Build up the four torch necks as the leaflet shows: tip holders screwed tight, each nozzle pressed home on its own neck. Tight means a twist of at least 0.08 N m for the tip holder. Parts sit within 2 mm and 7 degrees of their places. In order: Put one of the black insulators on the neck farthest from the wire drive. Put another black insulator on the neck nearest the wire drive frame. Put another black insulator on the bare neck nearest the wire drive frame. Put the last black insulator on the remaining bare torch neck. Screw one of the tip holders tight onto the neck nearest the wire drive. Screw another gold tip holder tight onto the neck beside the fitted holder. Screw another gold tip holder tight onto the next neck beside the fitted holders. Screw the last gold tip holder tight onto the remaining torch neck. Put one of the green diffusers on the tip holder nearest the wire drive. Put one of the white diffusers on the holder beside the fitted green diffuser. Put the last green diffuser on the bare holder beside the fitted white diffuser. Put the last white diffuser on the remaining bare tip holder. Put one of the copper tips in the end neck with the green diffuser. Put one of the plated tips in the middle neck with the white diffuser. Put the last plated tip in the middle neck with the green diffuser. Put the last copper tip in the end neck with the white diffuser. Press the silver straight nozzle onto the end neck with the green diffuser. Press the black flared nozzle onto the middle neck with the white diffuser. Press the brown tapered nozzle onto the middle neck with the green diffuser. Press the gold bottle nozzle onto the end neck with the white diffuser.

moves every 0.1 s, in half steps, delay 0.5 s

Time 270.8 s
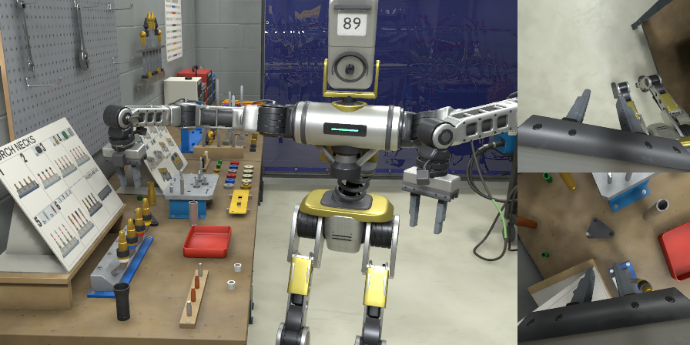C517 R403621607506597522596500474034e440577654 L591614513499600500428500569047e658548537

R483514609508516499500e520468525
R483516611508516499500e521484523
R483516611508516497500e513496515
R485526607506516496500e505502508
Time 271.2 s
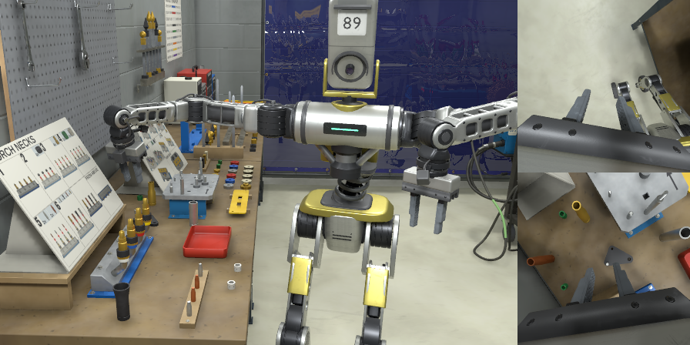C517 R399624631512596527592499462034e446571665 L591614513499600500428500569047e658548537

R486540599506516496500e498508500
R489562579508516497500e487516487
R492578556508516497500e477526477
R496574530506512496500
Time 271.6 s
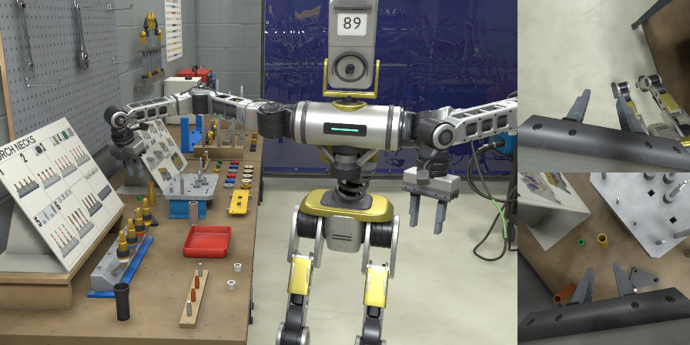C517 R395627654517594531587500451034e450567669 L591614513499600500428500569047e658548537

R497554512504508498500
R500532502502504500500
R500514500
hold
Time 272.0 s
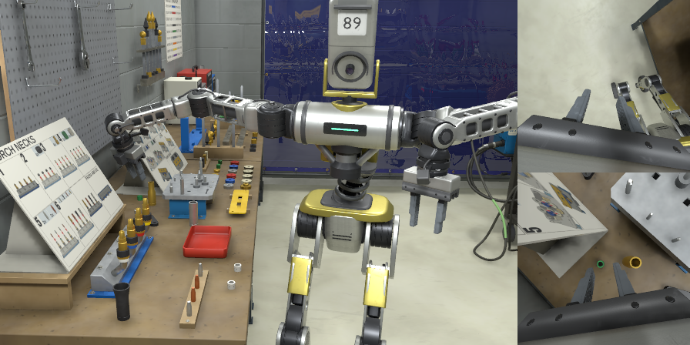C517 R393640672525591533580500441034e448571667 L591614513499600500428500569047e658548537

hold
R498518500
R498536502
R498536502
